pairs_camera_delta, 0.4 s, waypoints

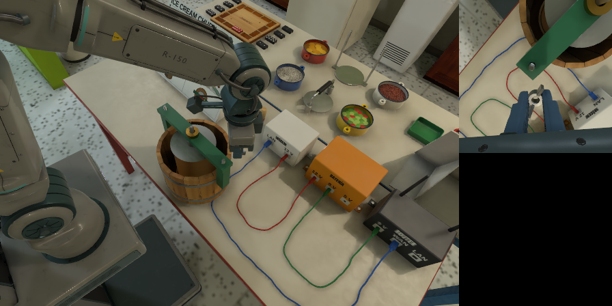R 18 -8 611, -3 55 84, -6 -84 54, 16. Base. Camera 786, 4 -54 -84

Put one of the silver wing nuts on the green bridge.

position x=-33 y=+9 z=+5 rotation rx=-0.2 ry=-2.8 rz=-4.1 grip=-16 | base forward=+0 left=+0 turn_left=+0.0
